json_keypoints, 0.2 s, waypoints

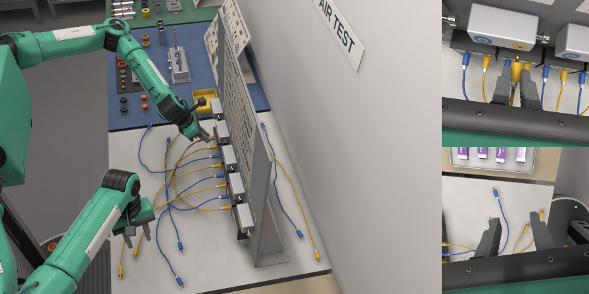R 433 -349 333, 5 -16 -99, -97 -25 -1, 40. L 695 107 193, 57 -1 -82, -1 -100 1, 14. Base. Camera 540 -935 1355, 13 64 -76, 98 -19 0
{"right": {"points": [426.9, -329.1, 451.7, 461.9, -341.2, 333.6, 403.5, -356.4, 333.3]}, "left": {"points": [626.8, 108.0, 291.6, 694.9, 90.2, 193.0, 695.2, 123.8, 192.8]}, "base": [0.0, 0.0, 0.000]}

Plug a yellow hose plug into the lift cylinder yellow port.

{"right": {"points": [427.7, -329.3, 451.4, 462.7, -341.4, 333.3, 404.3, -356.6, 333.0]}, "left": {"points": [632.7, 108.4, 291.0, 700.8, 97.5, 192.3, 701.0, 117.5, 192.2]}, "base": [-0.1, 0.2, 0.000]}
